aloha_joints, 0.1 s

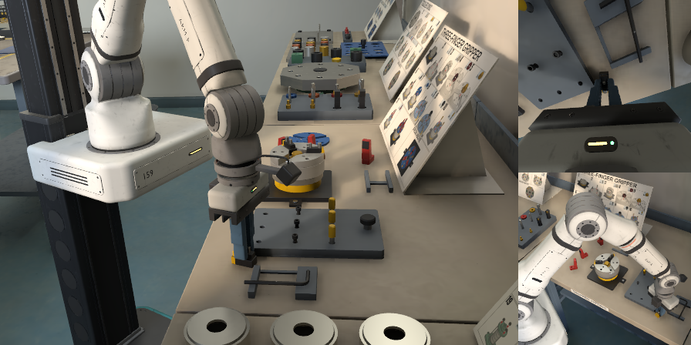R joints 22 36 110 0 34 -30, 529 -188 28, 0 0 -100, 14 -99 0, 11. Torso joints 524. Base. Camera 981 -771 468, -53 75 -39, 83 56 -5
[0.381, 0.626, 1.916, -0.002, 0.598, -0.521, 0.10, 0.524, 0.000, 0.000, 0.000]

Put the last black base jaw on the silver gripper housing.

[0.380, 0.609, 1.920, -0.001, 0.612, -0.521, 0.00, 0.524, 0.000, 0.000, 0.000]
